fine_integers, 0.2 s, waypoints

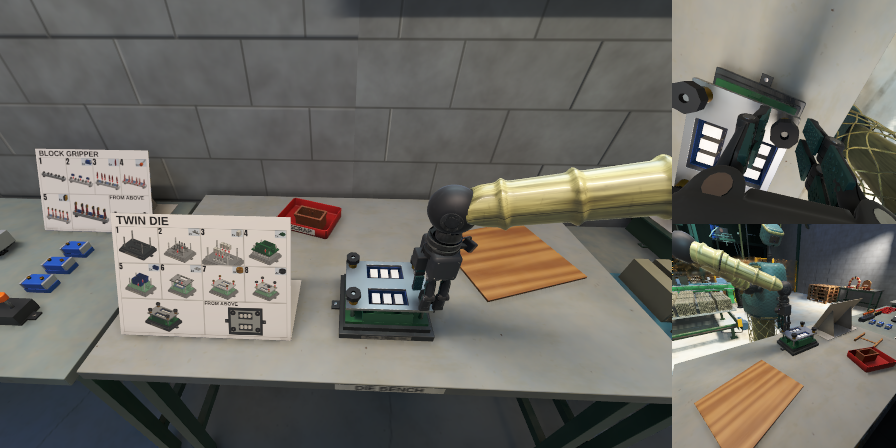R 552 -213 135, 0 0 -100, -100 -4 0, 45. Base. Camera 137 -2 660, 79 -1 -62, -1 -100 0
55179,-21300,13497,-22669,21735,-46,4488,0,0,0

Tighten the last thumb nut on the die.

55154,-21248,13444,-27053,15933,-34,4491,62,3,-1
